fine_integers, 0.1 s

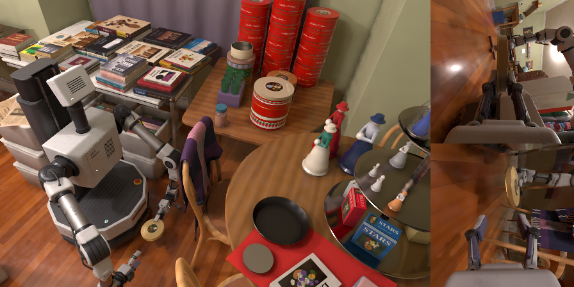R 419 -240 188, 4 95 -31, 1 31 95, 60. L 393 -1 177, 8 -100 2, -21 0 98, 17. Camera 1000 -760 1671, -25 69 -68, 93 37 4
41946,-24008,18835,449,25189,18284,6047,39324,-91,17702,15515,-984,2332,1687

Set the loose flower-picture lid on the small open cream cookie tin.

41913,-23952,18882,440,25188,18286,6048,39354,-113,17781,15503,-1009,2321,9
